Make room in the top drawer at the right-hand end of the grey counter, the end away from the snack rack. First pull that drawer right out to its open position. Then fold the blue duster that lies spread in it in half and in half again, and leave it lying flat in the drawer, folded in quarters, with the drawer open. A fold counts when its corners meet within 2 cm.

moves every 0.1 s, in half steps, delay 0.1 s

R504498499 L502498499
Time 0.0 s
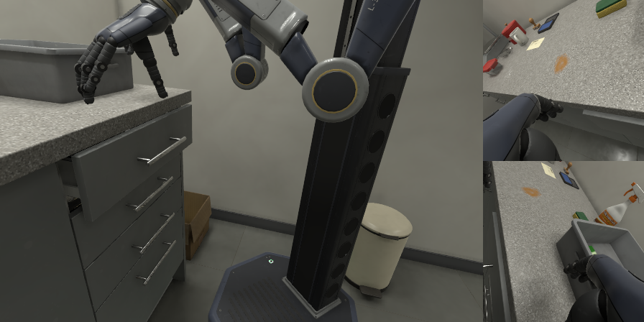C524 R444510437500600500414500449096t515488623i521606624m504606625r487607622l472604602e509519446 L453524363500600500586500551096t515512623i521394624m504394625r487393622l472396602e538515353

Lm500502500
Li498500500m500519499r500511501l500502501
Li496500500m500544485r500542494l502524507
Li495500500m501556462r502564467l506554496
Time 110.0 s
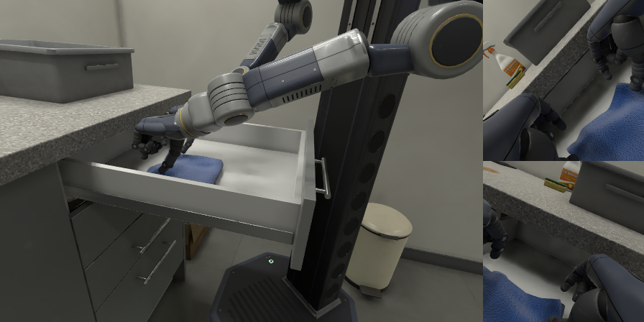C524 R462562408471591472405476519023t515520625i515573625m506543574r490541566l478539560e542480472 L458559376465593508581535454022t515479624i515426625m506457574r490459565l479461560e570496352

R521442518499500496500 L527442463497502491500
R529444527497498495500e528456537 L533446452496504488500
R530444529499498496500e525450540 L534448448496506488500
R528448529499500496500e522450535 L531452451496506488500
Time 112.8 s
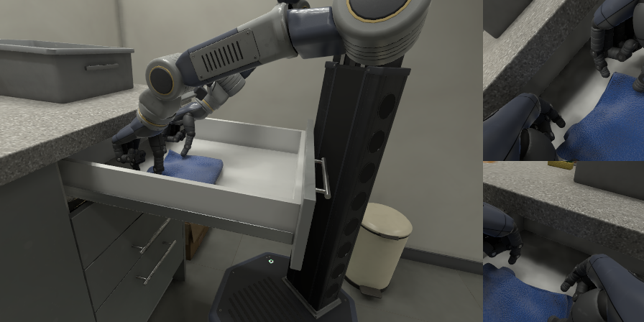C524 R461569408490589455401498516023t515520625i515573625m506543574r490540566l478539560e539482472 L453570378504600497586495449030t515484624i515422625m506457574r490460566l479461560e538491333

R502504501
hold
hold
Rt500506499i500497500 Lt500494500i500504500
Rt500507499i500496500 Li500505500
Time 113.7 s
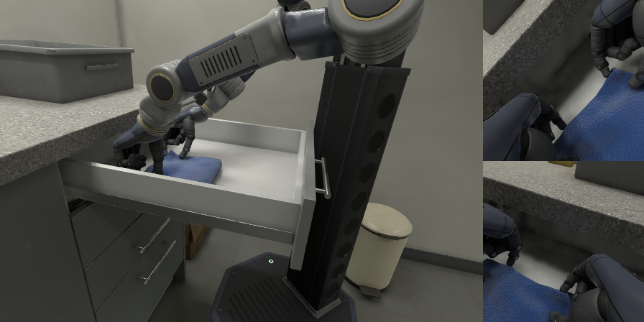C524 R461570408490589455401498516014t515527624i515569625m506543574r490540566l478539560e539482472 L453571378504600497586495449021t515478624i515427625m506457574r490460566l479461560e537491333

Rt500504500i500496500 Lt500496500i500504500
Rt500504500i500495500 Lt500496500i500504500
Rt500504500i500495500 Lt500495500i500504500
Rt500504500i501495500 Lt500495500i500504500
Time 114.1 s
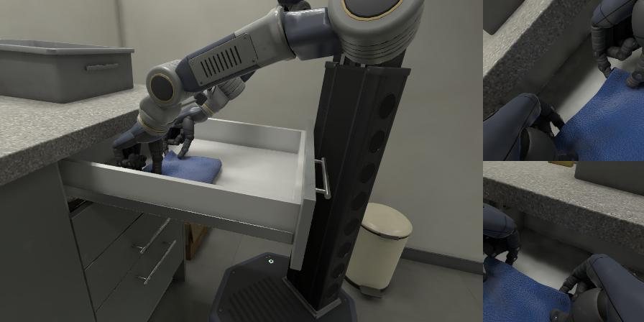C524 R461570408490589455401498516009t515530624i515565625m506543574r490540566l478539560e539482472 L453571378504600497586495449016t515474625i515430625m506457574r490460566l479461560e537491333

Rt500504500i501495500 Lt500495500i500504500
Rt500504500i501495500 Lt500495500i500504500
Rt500504500i500495500 Lt500495500i500505500
Rt500504500i500495500 Lt500495500i500505500
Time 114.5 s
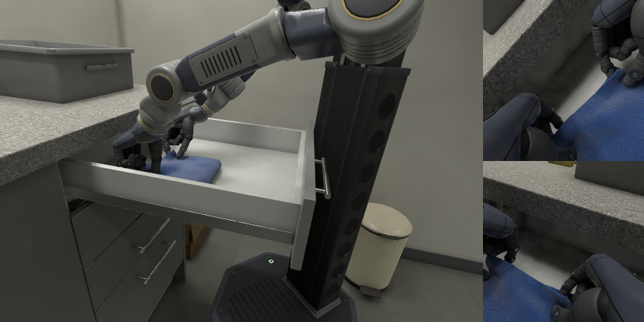C524 R461570408490589455401498516000t515535624i516558626m506543574r490540566l478539560e539482472 L453571378504600497586495449007t515468625i515435625m506457574r490460566l479461560e537491333

Rt499505500i500495500 Lt500495500i500505500
Rt500505500i501495500 Lt500494500i500505500
Rt500506500i501494499 Lt500494499i501505500
Rt500508499i501493498 Lt500493499i501506500
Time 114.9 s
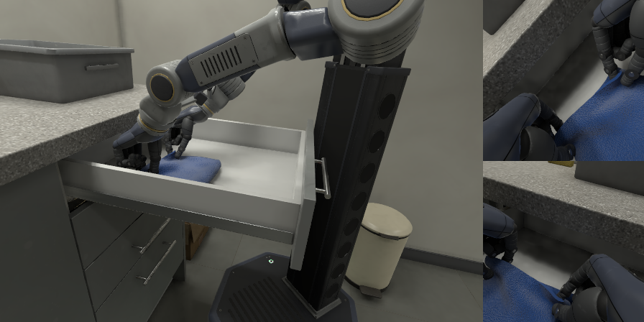C524 R461570408490589455401498516000t515538625i516555626m506543574r490540566l478539560e539482472 L453571378504600497586495449001t515464625i515440626m506457574r490460566l479461560e537491333

Rt500508499i501492498 Lt500493499i501507499
Rt502519493i503481493m500500499r500500499l500500499 Lt500493499i501508499
Rt504533484i507466483m500500497r500500497l501500497 Lt500495499i500505499
Rt506544474i510456472 Lt502480492i503520492m500500498r500500499l500500499
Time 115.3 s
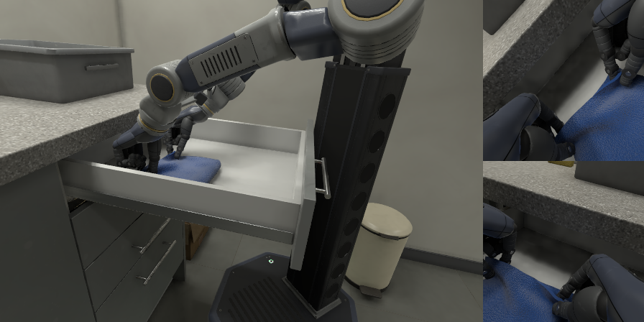C524 R461570408490589455401498516000t515539626i516555627m506543574r490540566l478539560e539482472 L453571378504600497586496449000t515463626i516442627m506457574r490460566l479461560e537491333

Rm500500497r500500497 Lt504464483i507534482m500500497r500500497l501500497
Rm500500497r500500497l501500497 Lt506455474i509542473
Rm500500497 Lm500500497r500500497
Rm500500497r500500497 Li509541474m500500497r500500497l501500497
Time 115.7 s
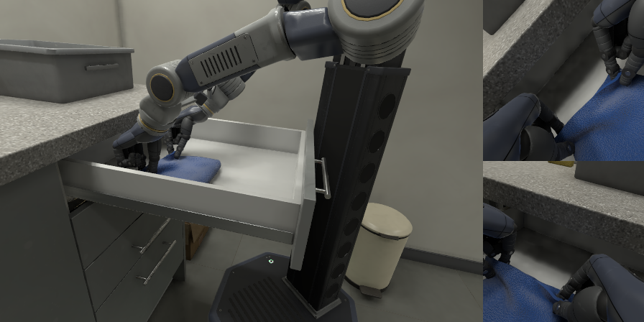C524 R461570408490589455401498516000t515540625i516553626m506543570r490540562l479539557e539482472 L453571378504600497586495449000t515461625i516445626m506456572r490460563l479461557e537491333

Rm500500497r500500497l500500498 L502498501m500500497
Rm500500497l500500498 L504496501m500500497r500500497
R503498499m500500497r500501497l500501498 L504496499m500500497r500500497l500500498
Rm500500497l500501498 L504496499m500500497l500500498
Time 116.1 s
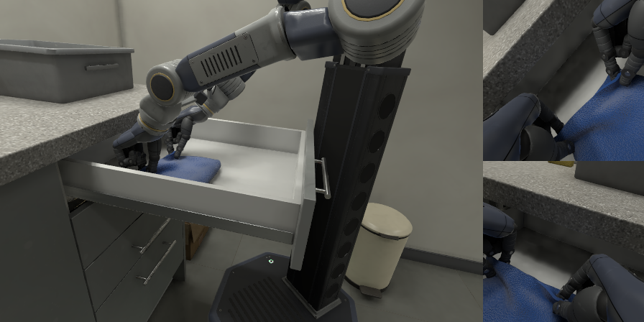C524 R461570408490589455401498516000t515540625i516553626m506544567r490540559l479539554e539482472 L453571378504600497586496449000t515461625i516444626m506456568r491460560l480461555e538491333

Rm500501498 L504496499m500500497r499499498
Rm500501498r499501499l500501499 L504496499m500500497l500499499
L504496499r499499499l500499499
Rm500501499r500502499l500501499 L504496501m500499498r500499499
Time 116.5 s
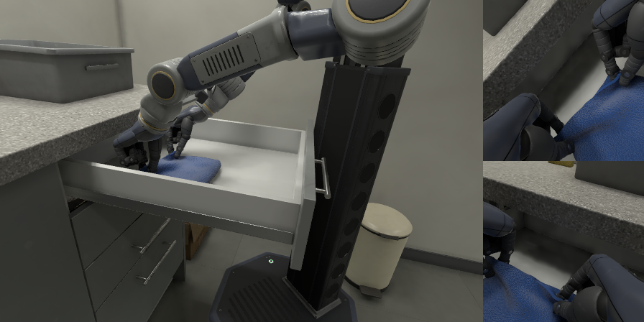C524 R461570408490589455401498516000t515540625i516553626m506544564r490541557l479540552e539482472 L453570378504600498586496449000t515461625i516444626m506456565r490459558l479461553e539491333

Lr500499499l500499499
Rr500502499 L502498501
R502498501 Lr500499499l500499499
Lr500499499l500499499
L503498499
Lr500499499
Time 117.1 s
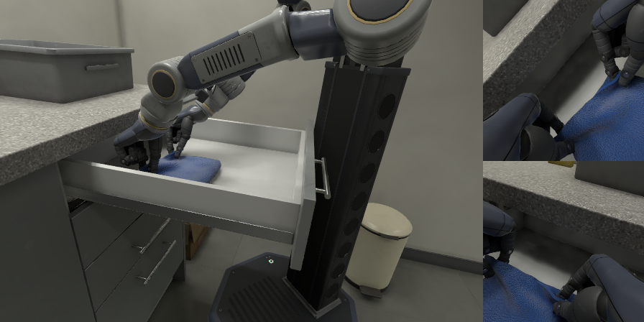C524 R461570408490589455401498516000t515540625i516553626m506545563r490543556l478541551e539482472 L453570378504600497586496449000t515461625i516444626m506455563r490458556l478458551e539492333

hold
L502498501
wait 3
R503498499
R503496499
R504492499501500503500 L506492500501500503500
R509486499503500505500 L511486499503500505500
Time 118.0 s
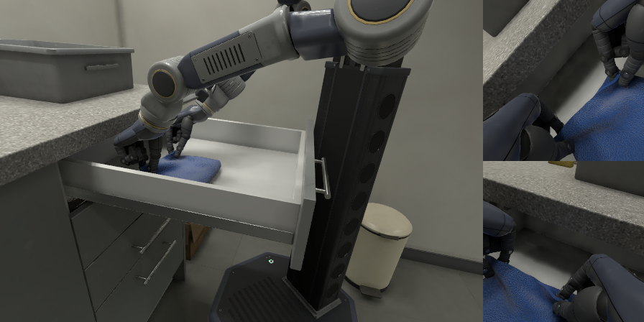C524 R461569407490589455401497516000t515540625i516553626m506545563r490543556l478541551e539482472 L454570378503600498586496449000t515461625i516444626m506455563r490457555l478458551e540492333

R516480497502500507500 L516478495501500509500
R520474496502500511500 L521474494502500511500
R527470496502500513500 L527472494504500512500
R529472495502500511500 L532474494502500511500
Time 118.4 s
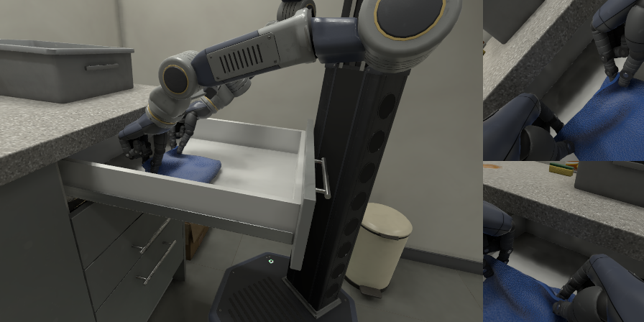C524 R463566407485589457402492516000t515540625i516553626m506545563r490543556l478541551e543480472 L456565377498600499586502449000t515461625i516444626m506455563r490457555l478458551e548494334

R527474494502500511500 L530476493502500511500
R525478496502500511500 L525478494503500509500
R518482498501500509500 L520484496502500507500
R513488498500500506500 L516488497501500504500
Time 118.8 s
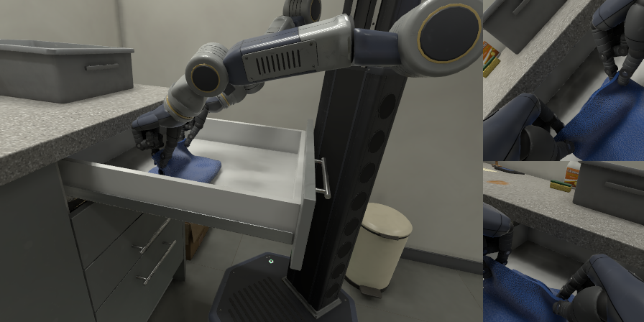C524 R469559406477588459403482516000t515540625i516553626m506545563r490543556l478541551e546476475 L462560376488599502586511450000t515460625i516444626m506455563r490457555l478458551e564497344

R507492498
hold
hold
hold
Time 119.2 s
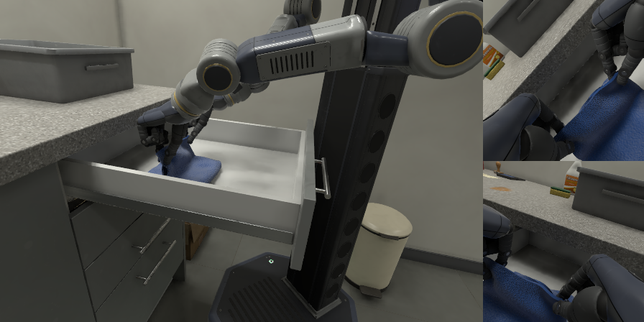C524 R470558406475588459403480516000t515540625i516553626m506545563r490543556l478541551e546475475 L464558376487599502585512450000t515460625i516444626m506455563r490457555l478458551e566497346

R499502504 L499502502501500503500
R493506508501500503500 L498502506500500506500
R488506511 L495504509501500509500
R488508511501500504500 L492506510501500509500
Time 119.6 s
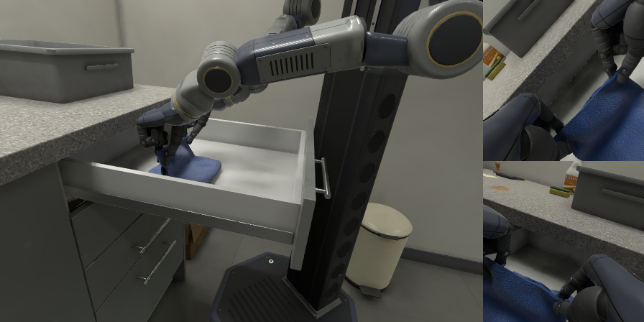C524 R469559407475588459403479516000t515540625i516553626m506545563r490543556l478541551e546475476 L463559376485599503585514450000t515460625i516444626m506455563r490457555l478458551e566497346

R486510510501500504500 L490508509503500509500
R484510509501500504500 L491510508503500509500
R487512508501500503500 L492512506503500509500
R487514506503500505500 L494512506503500509500
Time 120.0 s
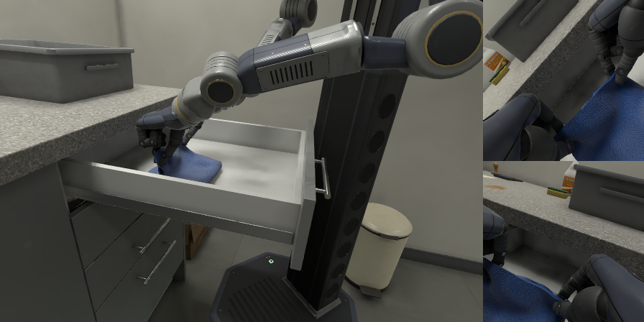C524 R466561409472587460404476516000t515540625i516553626m506545563r490543556l478541551e543477476 L460561378478597504584522450000t515460625i516444626m506455563r490457555l478458551e565497345

R488514504 L494510504503500509500
R490510505501500503500 L495508503501500509500
R492508504 L496508501500500506500
R495506503499500502500 L498506499501500504500
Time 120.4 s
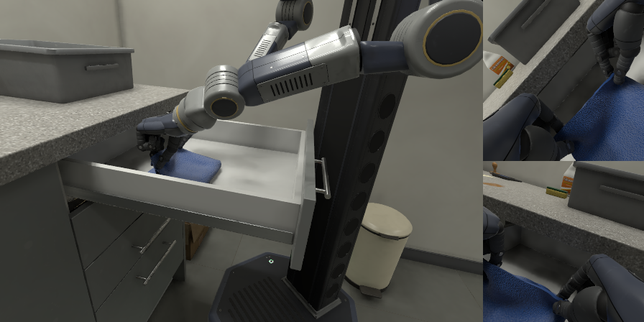C524 R463564410470587461405474515000t515540625i516553626m506545563r490543556l478541551e541479475 L459563379472596506582527450000t515460625i516444626m506455563r490457555l478458551e565497344

L498502499
R500500500
hold
R502500501
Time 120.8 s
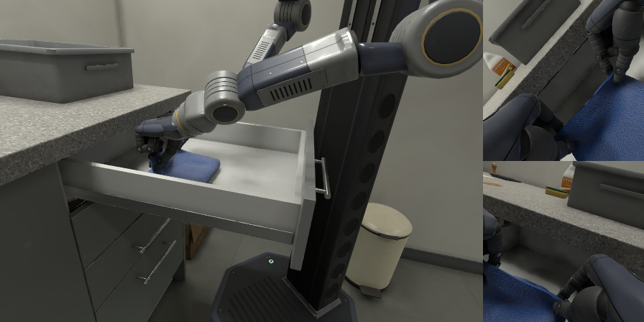C524 R462565411470587460405474516000t515540625i516554626m506545563r490543556l478541551e539479475 L458564379470595506582529450000t515460625i516444626m506455563r490457555l478458551e564497343

Rt506542475i509458473 Lt506459476i509541474
Rt504529485i506470484m500499503r500499502l500499501 Lt504471485i506530484m500500502r500501502l500501501
Rt501503496i501498497m500498507r500498506l501499503 Lt501497496i501505496m500503505r500501504l501502505
Rt500483499i498520500m500499507r500496507l501498507 L502498501t500516499i499486499m500501509r500502508l501503506
Rt500481499i498520499m500499508r500498508l500499505 Lt500519500i499483499m500501508r500501505l501501505
Rt500479500i498521499m500499504l500499503 Lt500520501i499482500
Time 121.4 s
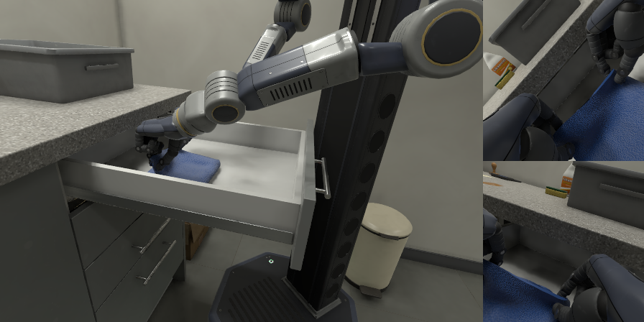C524 R462565411470587460405474515004t515534624i516561626m506544569r490540562l479539555e539479475 L458564379470595506582529450004t515467623i516438625m506457570r490459561l479461556e564497343

Rt500491500i500507499m500499503l500500502 Lt500510500i499491500r500500502l500500502
Rt500498500i500501500m500501502 Lt500502500i500499500m500500502
Rt500502501i500498501 Lr500500502l500500502
Rm500501501l500500502 Lt500498500r500500502l500500502
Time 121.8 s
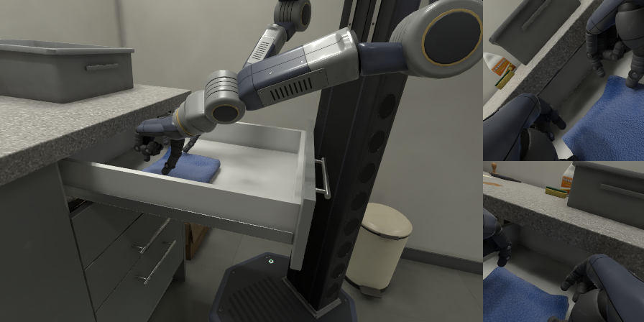C524 R462565411470587460405474515024t515520624i515574625m506544574r490540566l478539558e539479475 L458564379470595506582529450023t515480624i515426625m506457574r490459564l478461558e564497343

R502496501 L502498501
R503488499i500499500 L503486499
R504476499 L503472499
R506462500 L506454496
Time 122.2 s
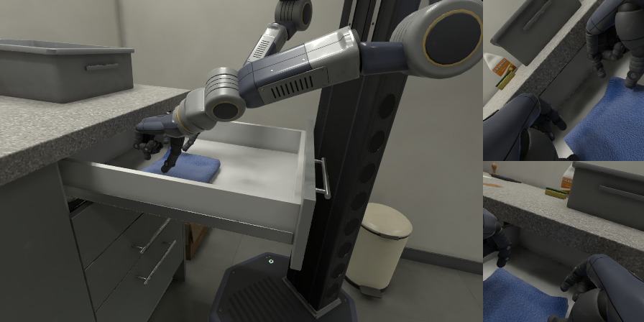C524 R462562411470587460405474515022t515521625i515573626m506544574r490540566l478539560e541478476 L458561379470595506582529450022t515479624i515427625m506457574r490459565l478461560e566497345

R509450503503500499500e533474507 L510444489501500498500
R517444512503502497500 L516442472499502496500
R523444520504502493500 L522444459496502492500
R525448527507504492500 L527448450496502492500
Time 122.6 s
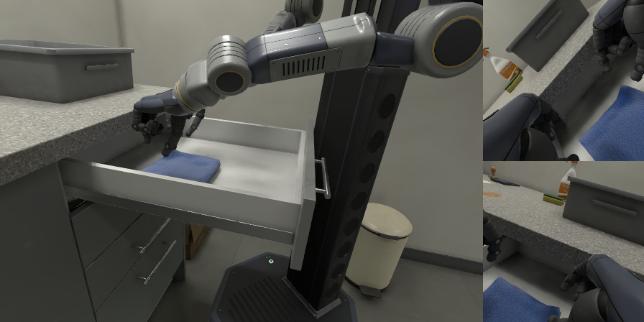C524 R465552413471588462404475516022t515521625i515573625m506544574r490540566l478539560e548473477 L461550375472596506582527450022t515479624i515427625m506457574r490459566l478461560e570496351

R526450530507504492500e542454508 L526450448497504491500e511496531
R525456527507502492500 L522456453497504491500e502498520
R521462524506502494500 L520462458498502493500e499498508
R516472520506502496500 L517470470497502495500
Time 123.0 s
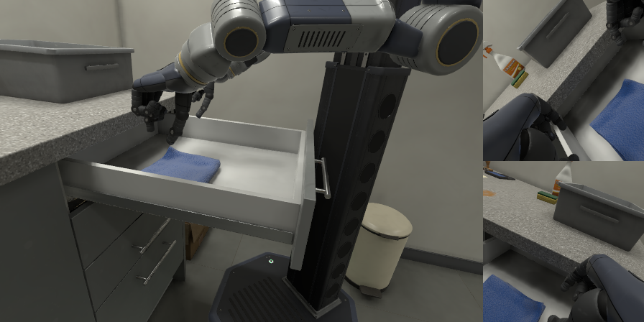C524 R470542419476592468403481517022t515521625i515573625m506544574r490540566l478539560e557463478 L466540364478598504583521447022t515479624i515427625m506457574r490459566l478461560e573495358

R513480513504502495500 L511478479497502495500
R506488506 L506488487
hold
hold
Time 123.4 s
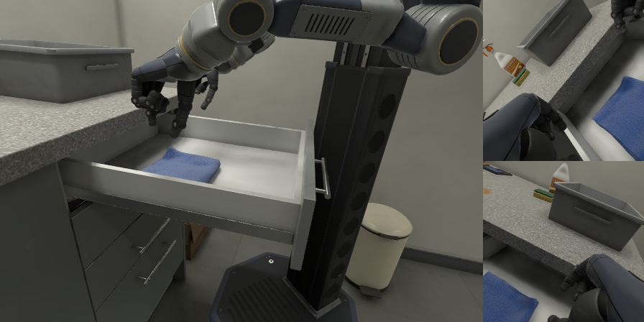C524 R473538422478593470403483518022t515521625i515573625m506544574r490540566l478539560e559458480 L468536360481598503583518446022t515479624i515427625m506457574r490459566l478461560e573495358

hold
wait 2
L491500476504502495500
L483500450510504491500
L476500428513506487500
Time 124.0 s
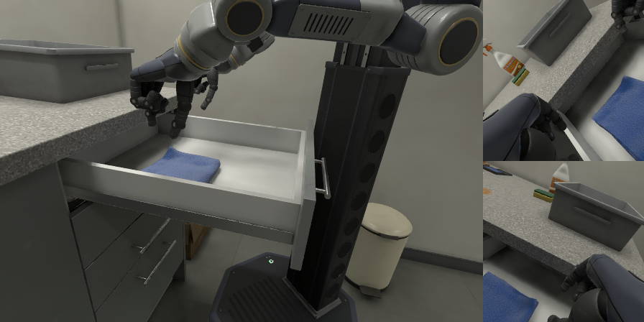C524 R473539422478593470403483518022t515521625i515573625m506544574r490540566l478539560e559458480 L467536357483598505582517446022t515479624i515427625m506457574r490459566l478461560e569496352

L470500414514508484500
L468498407515510482500
L469496409515510482500
L469496409514508484500
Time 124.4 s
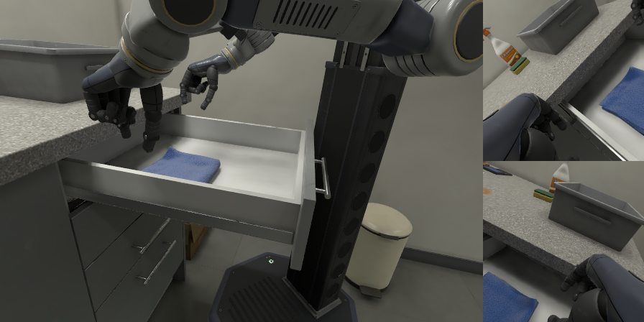C524 R472539421478593470403483518022t515521625i515573625m506544574r490540566l478539560e559458480 L461536339497599516581512442022t515479624i515427625m506457574r490459566l478461560e554494328

L471498412514508484500
L471498416514508484500
L472498425513508486500
L479498438510506489500
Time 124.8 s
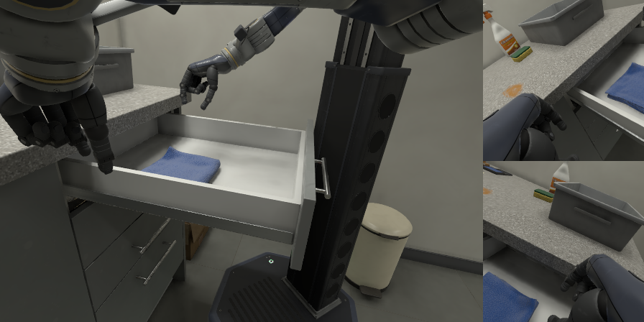C524 R472539421478593470403483518022t515521625i515573625m506544574r490540566l478539560e559458480 L455536322509596525578509439022t515479624i515427625m506457574r490459566l478461560e541486315

L486498453507504492500
L495498477502502494500
L500498494
hold
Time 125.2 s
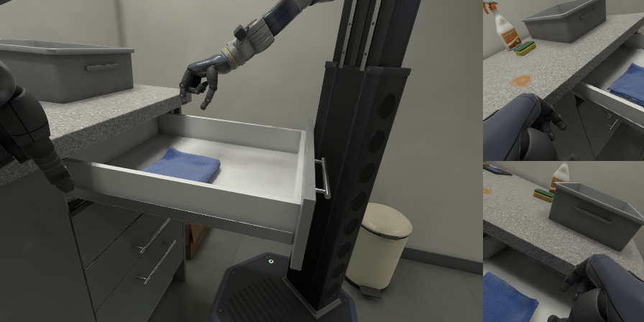C524 R472539421478593470403483518022t515521625i515573625m506544574r490540566l478539560e559458480 L452535312517594531577507436022t515479624i515427625m506457574r490459566l478461560e530476307

hold
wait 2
L501500503
hold
hold
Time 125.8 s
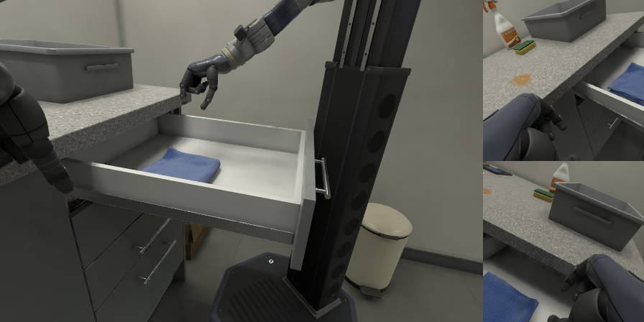C524 R472539421478593470403483518022t515521625i515573625m506544574r490540566l478539560e559458480 L452536312517594530577507436022t515479624i515427625m506457574r490459566l478461560e530476308

hold
hold
hold
hold
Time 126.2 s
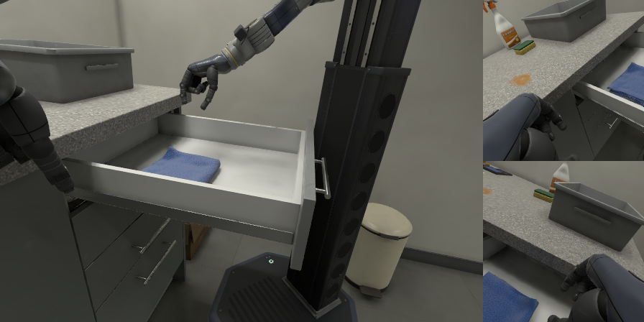C524 R472539421478593470403483518022t515521625i515573625m506544574r490540566l478539560e559458480 L452536312517594530577507436022t515479624i515427625m506457574r490459566l478461560e530476308

hold
hold
hold
